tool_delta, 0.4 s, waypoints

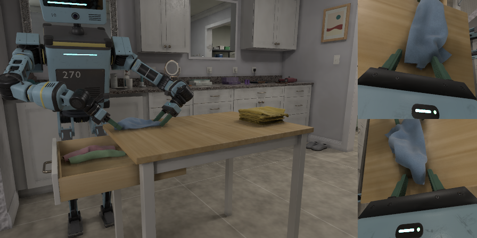R -295 239 1116, 66 67 34, 46 0 -89, 52. L -106 239 1208, -66 67 -33, -46 -2 89, 76. Base. Camera 1017, 0 18 98, 100 1 0

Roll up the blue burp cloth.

R500500500500500500494 L500500500500500500490 B500500500
